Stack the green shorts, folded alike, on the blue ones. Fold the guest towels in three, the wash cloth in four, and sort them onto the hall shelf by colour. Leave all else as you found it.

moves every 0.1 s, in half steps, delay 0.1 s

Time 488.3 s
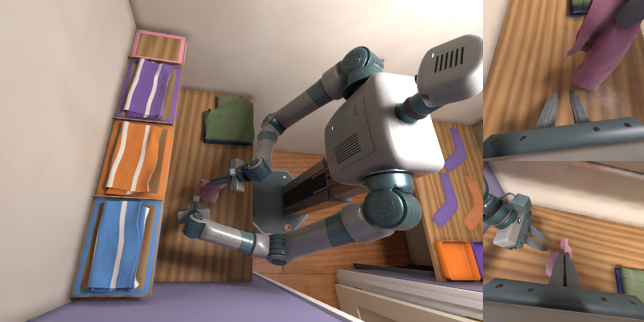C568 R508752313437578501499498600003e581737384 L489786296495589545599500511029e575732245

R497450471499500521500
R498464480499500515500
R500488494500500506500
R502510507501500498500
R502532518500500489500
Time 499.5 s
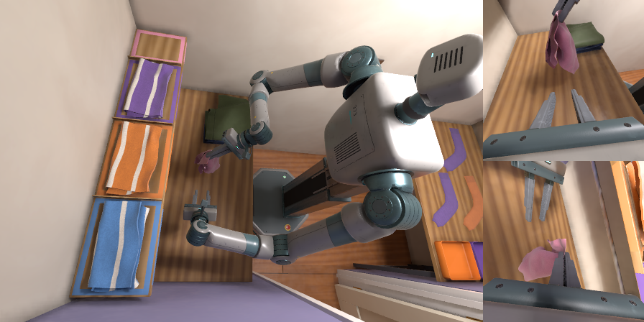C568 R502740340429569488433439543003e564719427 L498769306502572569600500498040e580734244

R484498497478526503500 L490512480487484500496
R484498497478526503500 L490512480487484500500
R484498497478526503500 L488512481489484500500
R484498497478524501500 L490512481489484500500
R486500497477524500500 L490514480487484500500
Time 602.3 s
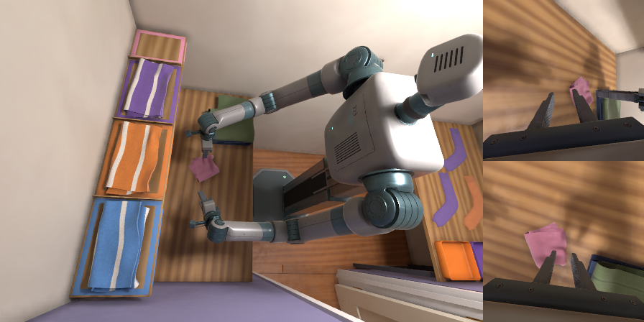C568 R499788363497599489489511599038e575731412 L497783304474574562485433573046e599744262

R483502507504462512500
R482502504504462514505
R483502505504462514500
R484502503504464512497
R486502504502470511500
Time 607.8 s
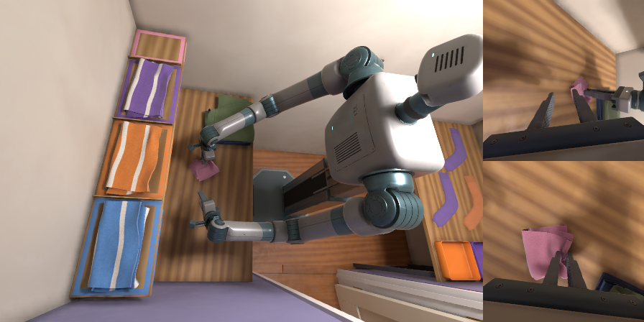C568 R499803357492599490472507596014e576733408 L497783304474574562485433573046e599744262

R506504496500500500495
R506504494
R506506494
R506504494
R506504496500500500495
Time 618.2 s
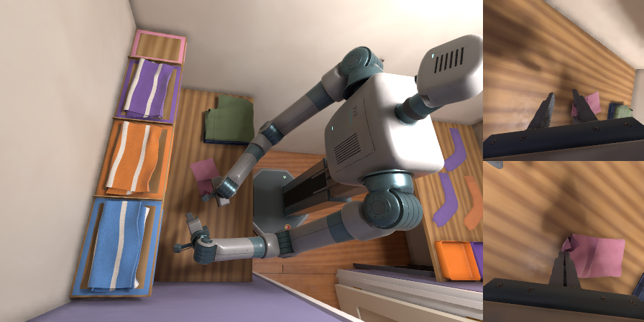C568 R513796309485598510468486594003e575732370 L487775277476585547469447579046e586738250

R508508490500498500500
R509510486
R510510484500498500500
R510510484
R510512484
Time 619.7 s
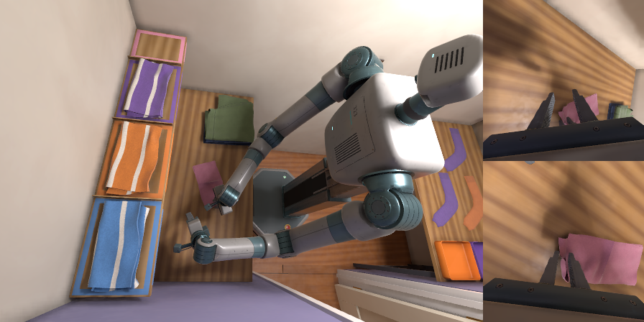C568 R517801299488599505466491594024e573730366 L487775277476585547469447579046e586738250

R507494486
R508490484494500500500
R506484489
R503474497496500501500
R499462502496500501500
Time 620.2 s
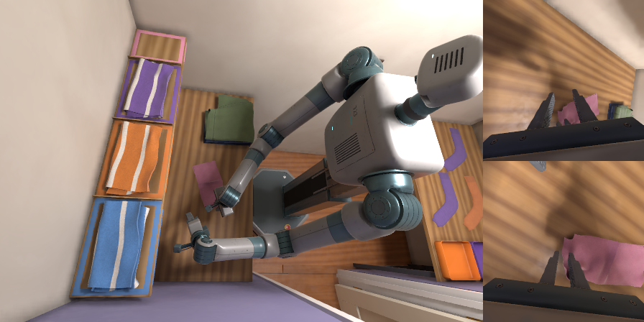C568 R518800296489599501466495594024e573730366 L487775277476585547469447579046e586738250

R498454506494500500500
R497460508494500500500
R498470512494500500505
R498480516494500498500
R497486520496500499500
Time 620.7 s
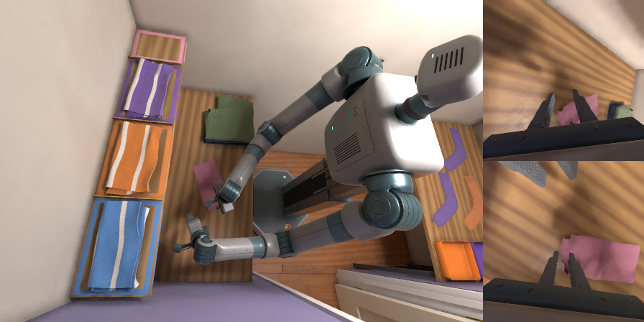C568 R518791297489599497466499594029e573730369 L487775277476585547469447579046e586738250

R495490526496500499500
R491494531
R489494538496500501500
R487494542
R487494548496500501500
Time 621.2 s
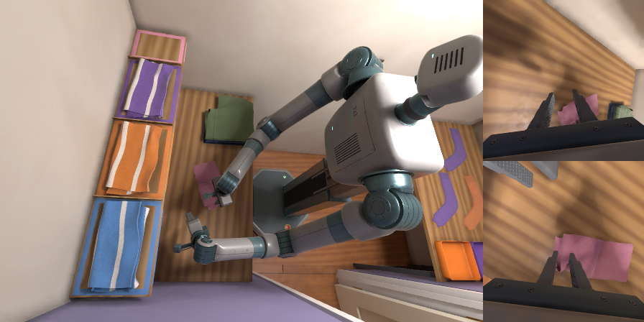C568 R515790303489599494466502594029e572731375 L487775277476585547469447579046e586738250

R483496553
R481496561496500499500
R480494563496500499500
R483494555
R489496543
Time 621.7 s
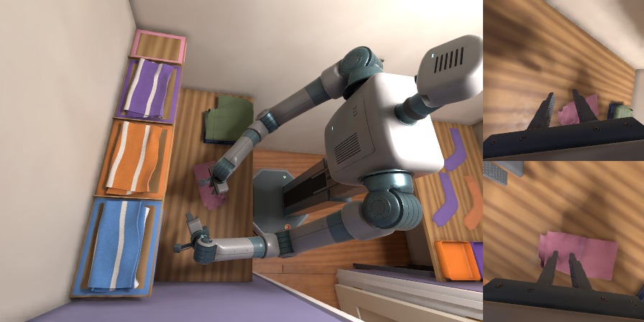C568 R512789314490599491466505594029e572732386 L487775277476585547469447579046e586738250

R495498526
hold
R501498504
hold
hold
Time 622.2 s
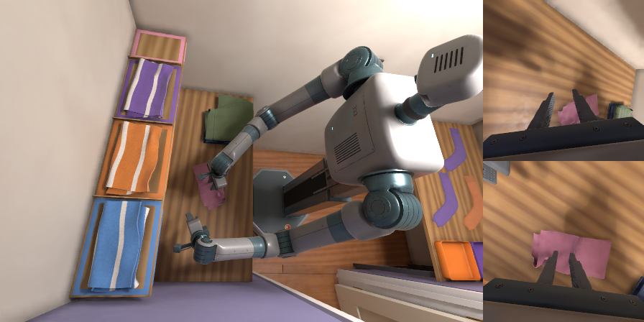C568 R510789320490599491466505594029e572732390 L487775277476585547469447579046e586738250

hold
R498500512498500499505
R496504524498500499504
R490508539e495496532
R489508549
R486508559500502500500
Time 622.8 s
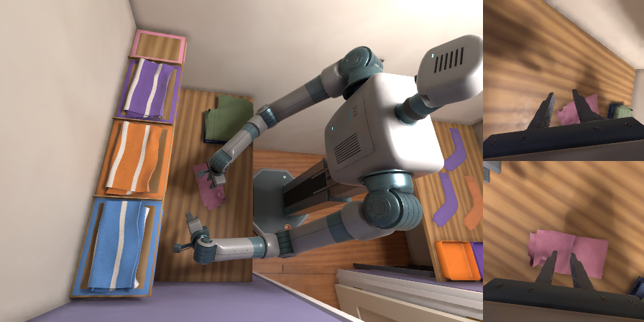C568 R509790323490599490466506594033e572732393 L487775277476585547469447579046e586738250

R485508560499502497503
R483510560499502497500
R481510559
R483510560500502500500
R484510562501502498503
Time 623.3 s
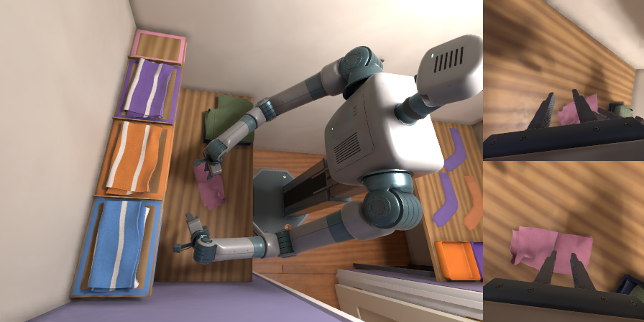C568 R505792336491599490467507594036e572731402 L487775277476585547469447579046e586738250

R485510560501502498500
R484510556
R488510547500502500500
R491506537
R497502520
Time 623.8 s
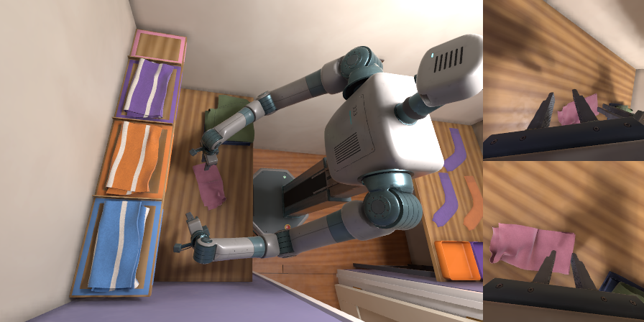C568 R501795348492599490468507595039e572730410 L487775277476585547469447579046e586738250

R500500511500500500504
hold
hold
R502498501500500500497
hold
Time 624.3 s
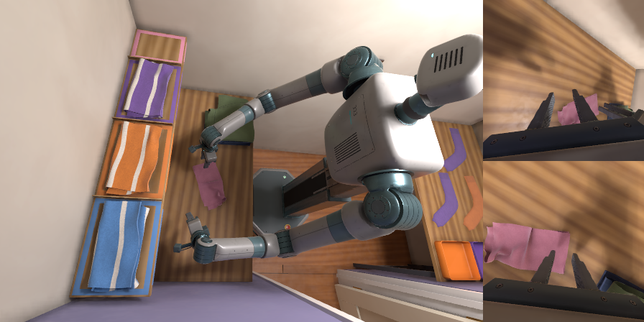C568 R500795352492599490469507595043e572730412 L487775277476585547469447579046e586738250

hold
R503502499
R503508499
R503514499
R503518499
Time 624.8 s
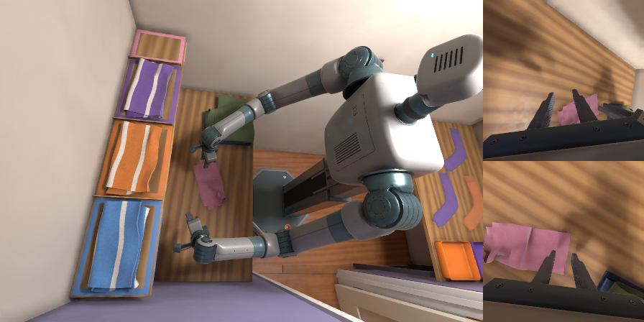C568 R500796352492599490469507595040e572730411 L487775277476585547469447579046e586738250

R503522499500502500500
R503522499
R503518499
R502512501
R502506501
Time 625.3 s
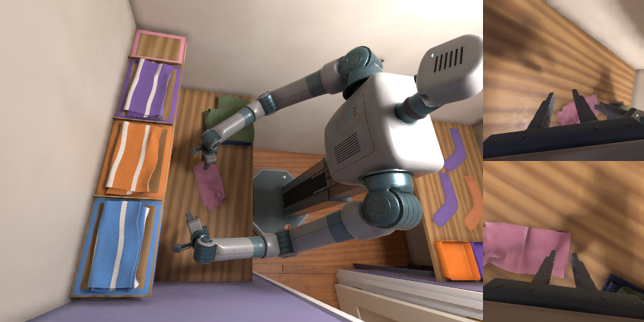C568 R500801351492599490470507595040e573731410 L487775277476585547469447579046e586738250

hold
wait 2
R502500501
R502502501
R502504501
R502506501
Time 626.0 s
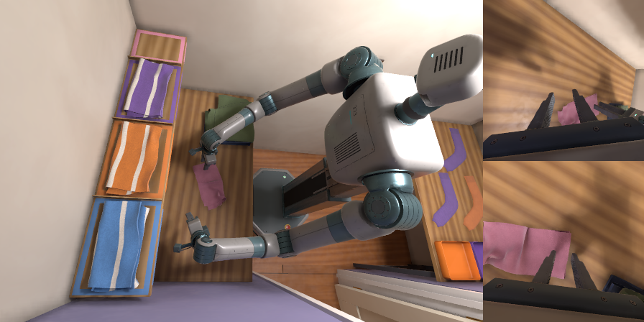C568 R500802351492599490470507595040e573731410 L487775277476585547469447579046e586738250

R502506501
R502506501
R502506501
hold
R503504499500500500496
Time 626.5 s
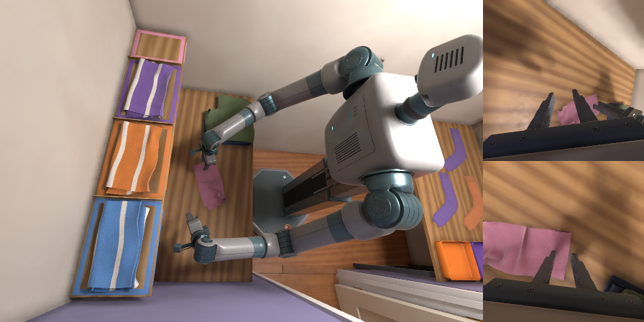C568 R500803351492599490470507595040e573731409 L487775277476585547469447579046e586738250

R503504497
R505504491498500499495
R506502489
R507502487496500501494
R507502486
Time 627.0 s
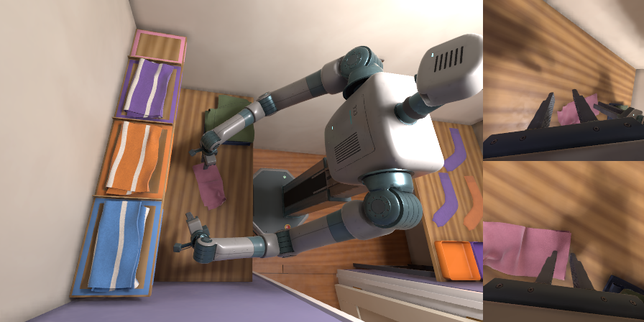C568 R500804352492599492470506595033e573731409 L486775277476585547469447579046e585738250

R506502489498500499492
R506504489
R505504493498500499497
R505502493
R504504495497500501494
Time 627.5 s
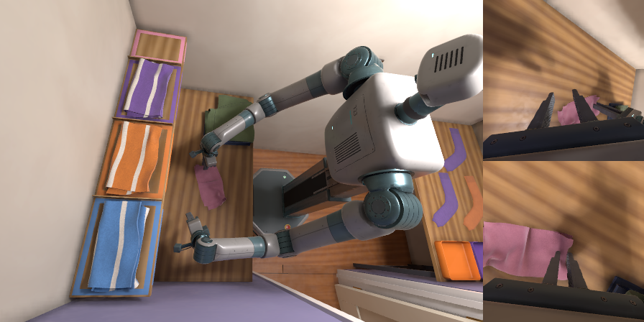C568 R501804349492599491470507595017e573732408 L487775277476585547469447579046e586738250

R504504495
R506504496500500500497
R506504496
R506504496500500500497
R504504495500500500500
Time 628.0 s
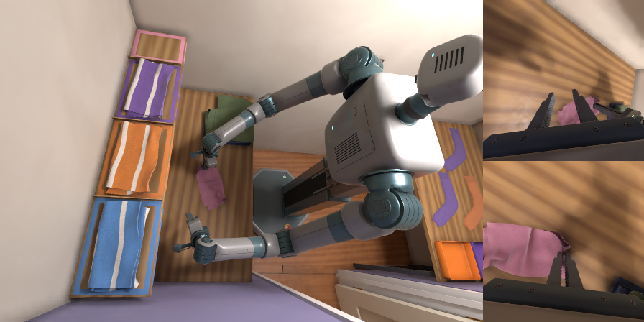C568 R501804348492599490470507595008e574732407 L487775277476585547469447579046e586738250

hold
R505504498
hold
hold
hold
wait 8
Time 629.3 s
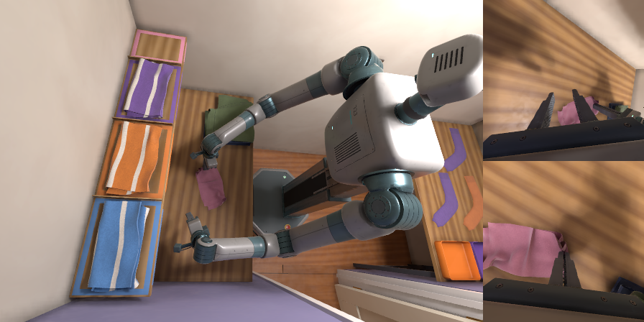C568 R501803347492599490470507595003e574732407 L487775277476585547469447579046e586738250

hold
R504498499
R503494497
R503490497
R503488497
R503486497
R503486497
R503484497
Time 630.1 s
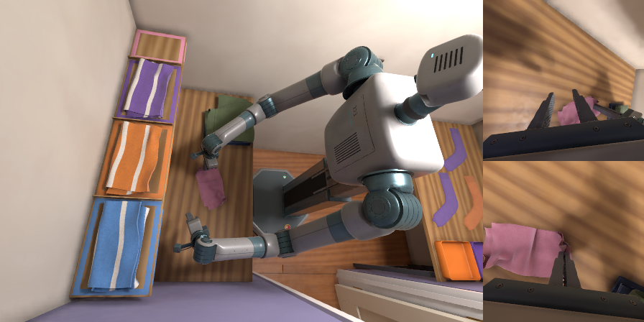C568 R502802346492599490470507595003e574732407 L487775277476585547469447579046e586738250

R503484497
R501484496
R503486499
R503486499
R503486499
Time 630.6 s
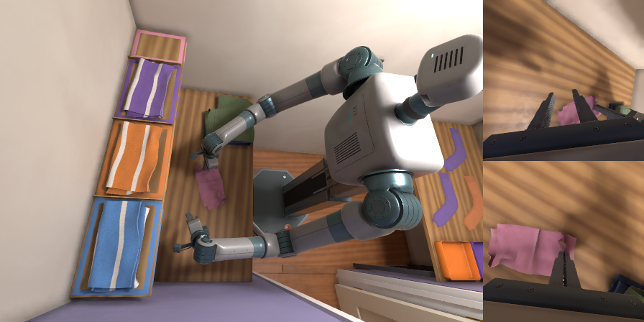C568 R502799345492599490470507595003e573732407 L487775277476585547469447579046e586738250

R503484497
R503484497
R503486497
R503486497
R503484497
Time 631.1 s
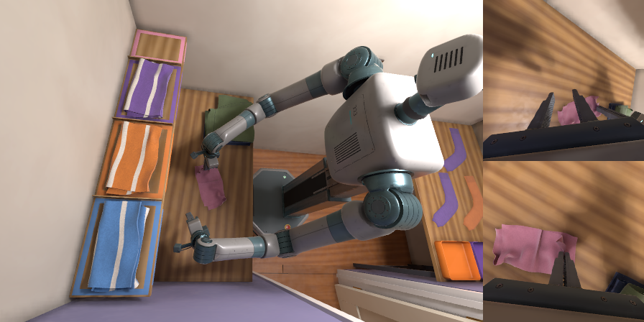C568 R502796345492599490470507595003e573731407 L487775277476585547469447579046e586738250

R503484497
hold
hold
R502498501
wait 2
R502504501502500501500
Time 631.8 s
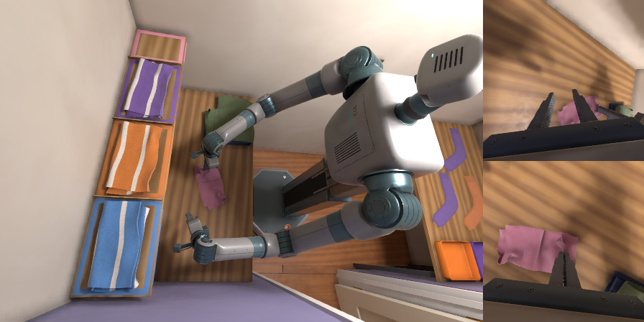C568 R502793344492599490470507595003e572731406 L487775277476585547469447579046e586738250

R502510501503500499500
R503516499504500499500
R503518499
R503518497504500499500
R503518499
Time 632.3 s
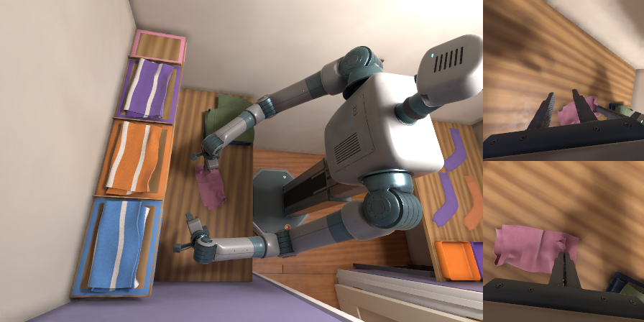C568 R502796344493599492470506595003e572731405 L487775277476585547469447579046e586738250

R503518499504498499500
R502518501
R502518501504500499500
R502516501503500499506
R501510503503500499500
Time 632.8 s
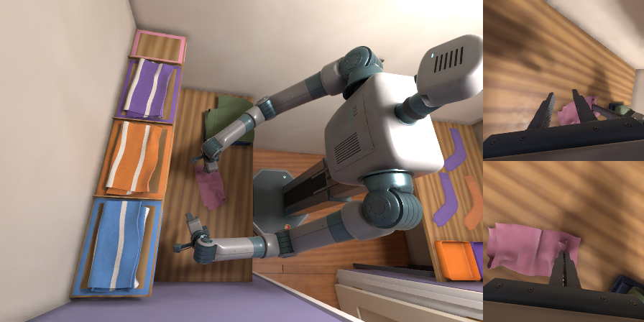C568 R503800343493600495469503595003e572731403 L487775277476585547469447579046e586738250

R500504506502500501508
R499500508
R499498510500500500508
R500498511
R500498511500500500507
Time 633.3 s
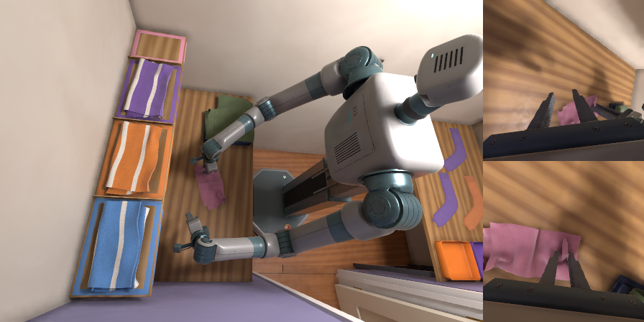C568 R502802344494600496470502595024e571731402 L487775277476585547469447579046e586738250

R500498511
R499496510502500501507
R499496510
R499496510502500501500
R499498508502500501500
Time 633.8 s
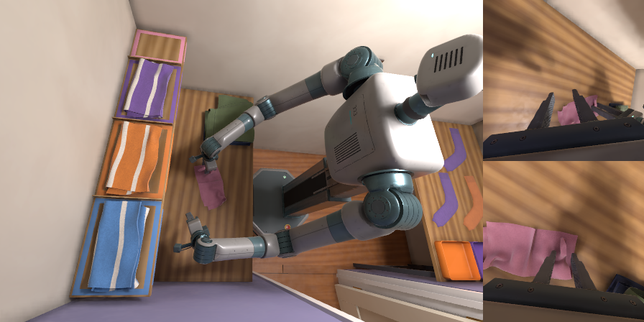C568 R502802347494600497469501595038e571731403 L487775277476585547469447579046e586738250

hold
hold
hold
hold
R502498501500500500503
R502498501500500500503
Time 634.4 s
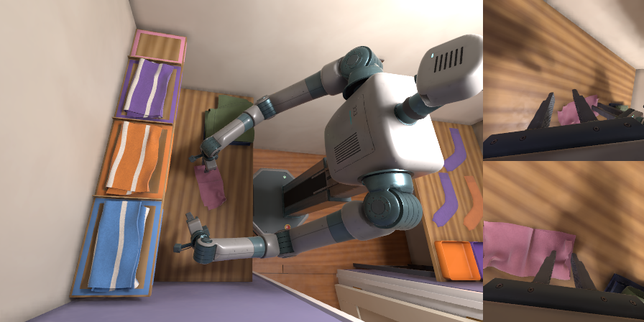C568 R501802347494600498469500595038e571731404 L487775277476585547469447579046e586738250

R501498498502500501496
hold
R501500496503500503500
hold
R503500497504500501497
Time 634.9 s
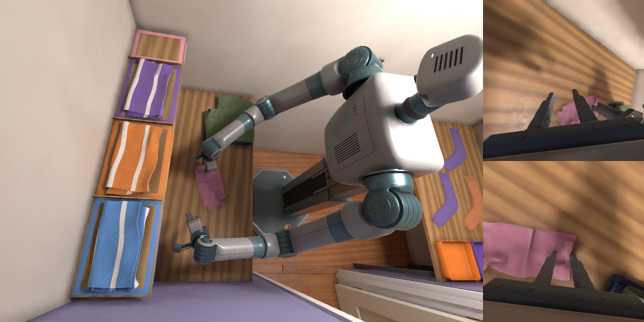C568 R501802347493600499470499595035e571731403 L487775277476585547469447579046e586738250

R503498499502500501500
hold
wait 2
R502500501
R502504501500500500505
R502508501
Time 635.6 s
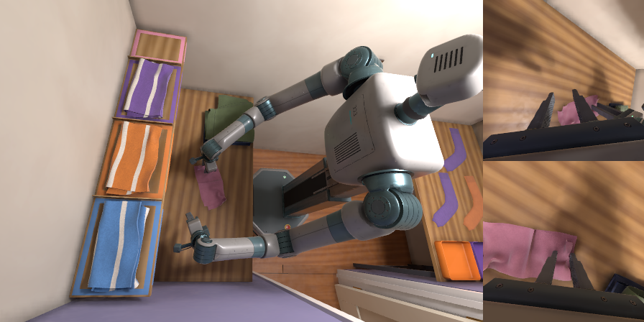C568 R501802347492600500470497595032e571731402 L487775277476585547469447579046e586738250

R502508501
R502508501500500500497
R502508501
hold
hold
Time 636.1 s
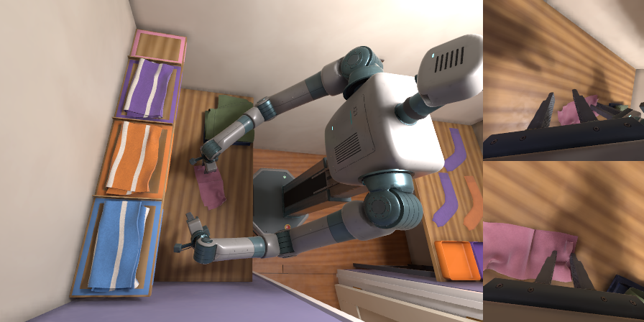C568 R501803346493600500469498595034e571731402 L487775277476585547469447579046e586738250

R501506503
hold
R501506503501500503496
R502504501
R503504499502500501497
R503506499
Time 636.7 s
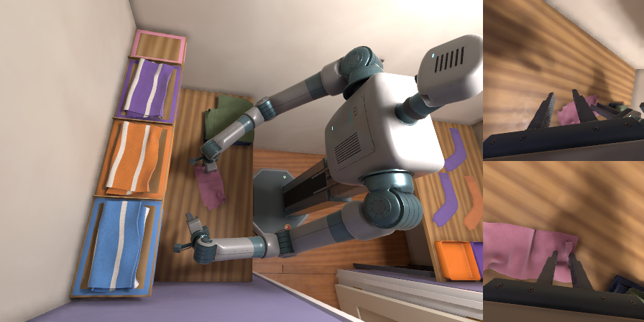C568 R501803346493600500469498595030e571731402 L487775277476585547469447579046e585738250

R503506499502500501497
hold
R504506499499500502497
hold
R504506499502500501497
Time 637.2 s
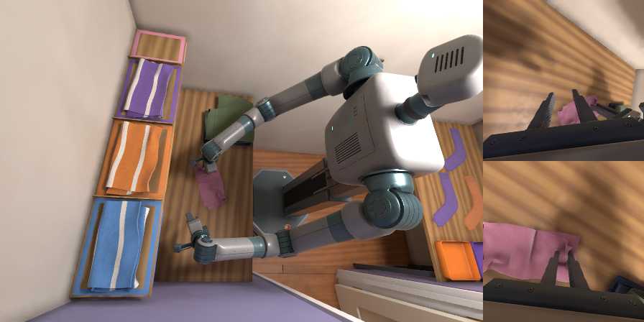C568 R502803345493600500469498595021e571731401 L487775277476585547469447579046e585738250

R504506499502500501500
R503506499502500501497
R504506499
R504506499500500500497
hold
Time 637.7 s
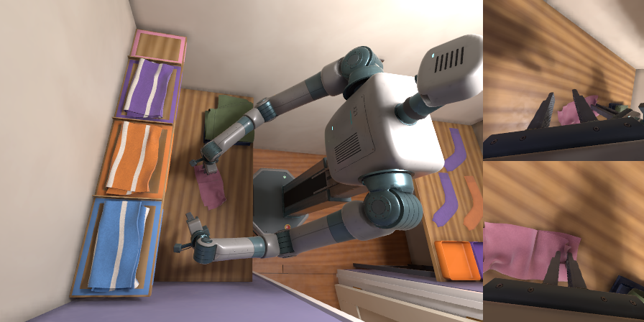C568 R502803345493600500469498595016e571731400 L487775277476585547469447579046e585738250

R504506499500500500497
hold
R505506498502500501496
hold
R503506497500502500496
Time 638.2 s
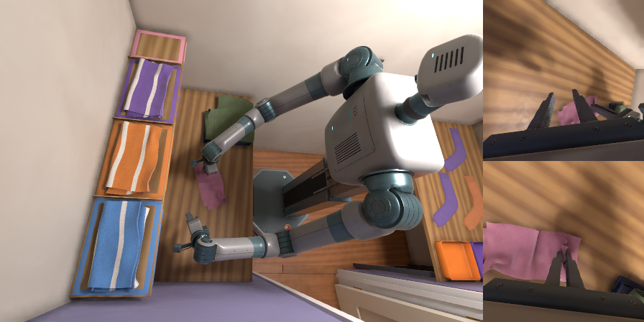C568 R502804344493600500469498595011e571731400 L487775277476585547469447579046e585738250

R503506497
R505506498
R505506498
R505506498500500500495
R506506496
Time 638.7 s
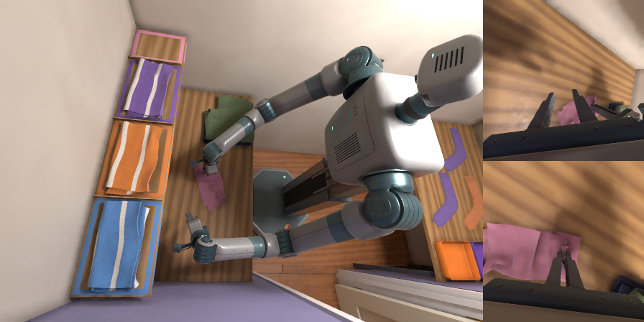C568 R502804343493600500470498595010e571731400 L487775277476585547469447579046e585738250

hold
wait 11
R504502499
R505498498
R506494496
R506490496
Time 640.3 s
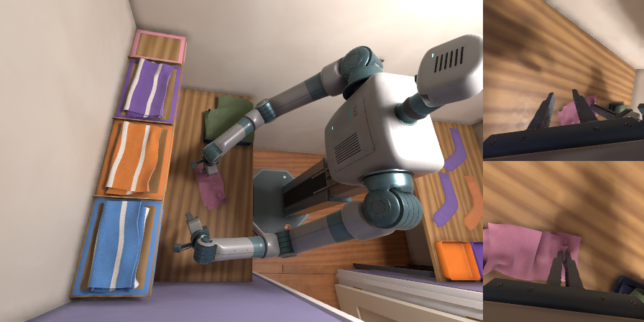C568 R502803343493600500470498595008e571731399 L487775277476585547469447579046e586738250

R505486498
R504484499
R503484499
R503486499
R503486497
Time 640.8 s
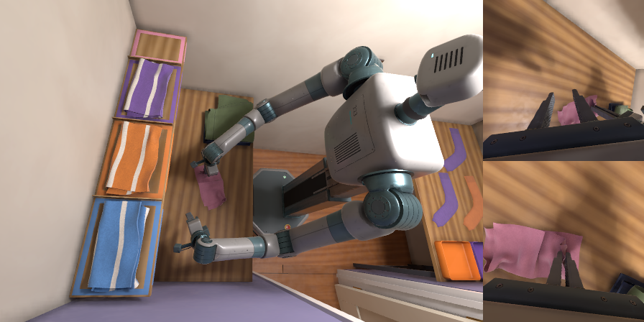C568 R503801342493600500470498595008e571731399 L487775277476585547469447579046e586738250

R503486497
R503486497
R503486499
R503488499
R503488499
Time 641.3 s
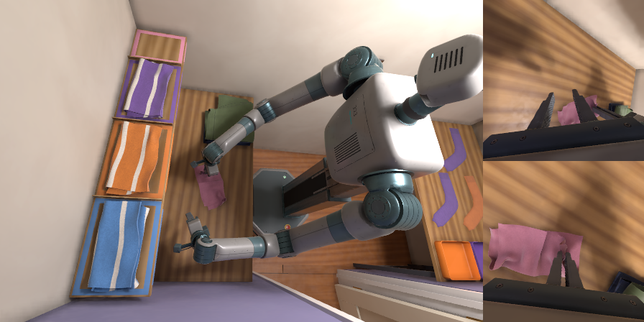C568 R503799341493600500470498595008e571731399 L487775277476585547469447579046e586738250

R503488499
R503486499
R503486497
R503484497
R503486497
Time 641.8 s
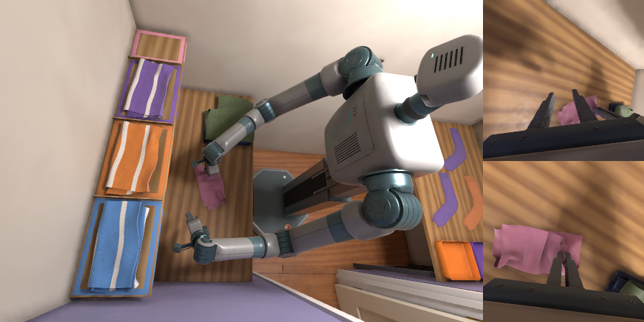C568 R503796341493600500470498595008e570731399 L487775277476585547469447579046e586738250

R503486499
hold
hold
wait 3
R501504504
R499510508
